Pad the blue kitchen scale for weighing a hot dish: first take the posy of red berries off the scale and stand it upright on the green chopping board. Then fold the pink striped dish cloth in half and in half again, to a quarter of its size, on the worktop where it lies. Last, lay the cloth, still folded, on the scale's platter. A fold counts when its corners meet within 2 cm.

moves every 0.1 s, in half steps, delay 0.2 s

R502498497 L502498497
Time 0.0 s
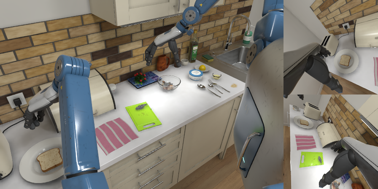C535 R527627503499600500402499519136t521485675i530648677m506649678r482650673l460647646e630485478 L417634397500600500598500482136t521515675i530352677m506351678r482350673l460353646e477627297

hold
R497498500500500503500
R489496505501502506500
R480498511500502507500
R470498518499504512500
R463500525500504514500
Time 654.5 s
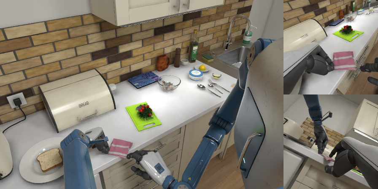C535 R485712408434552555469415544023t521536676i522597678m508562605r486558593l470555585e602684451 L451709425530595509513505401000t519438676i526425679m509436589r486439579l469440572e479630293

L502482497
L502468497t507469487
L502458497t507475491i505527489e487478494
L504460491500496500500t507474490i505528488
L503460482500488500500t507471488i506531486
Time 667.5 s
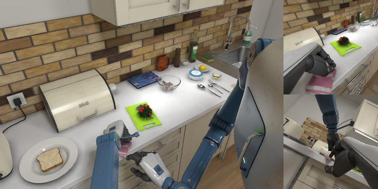C535 R484713407435552555469416544023t521536676i522597678m508562605r486558593l470555585e602685449 L478708442530591530529521407000t516438675i530434677m509438596r486441585l469442577e482636290

Lt513474490
Lt513474490i505527487m500499498r500498498
hold
Lm500500499
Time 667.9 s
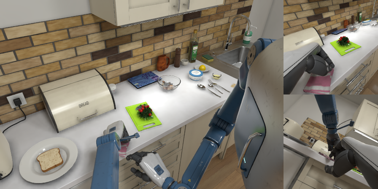C535 R484713407435552555469416544023t521536676i522597678m508562605r486558593l470555585e602685449 L477708442529591530529521407000t511434673i525431677m509436590r486440581l469441573e482636290

Lt513473490i505529487m500500499l500500499
hold
Li505529486
Lt514474490
hold
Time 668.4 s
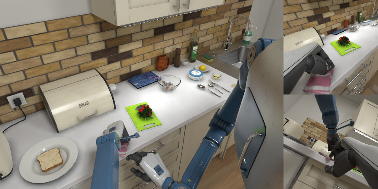C535 R484713407435552555469416544023t521536676i522597678m508562605r486558593l470555585e602685449 L477708442529591530529521407000t510432673i526436675m509436589r486439579l468441572e482636290

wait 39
L502492497
L502476497
L501464498e487480498
L500460497
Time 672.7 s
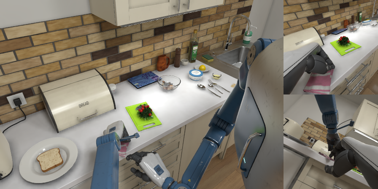C535 R484713407435552555469416544023t521536676i522597678m508562605r486558593l470555585e602685449 L477708442529591530529521407000t510431674i526437675m509435590r486439579l468441572e482636289

L492468494498494496500
L481478492495488489500
L466488489493482483500
L453494484491476479500t510509503i498489504m500502505r500502505l502502504
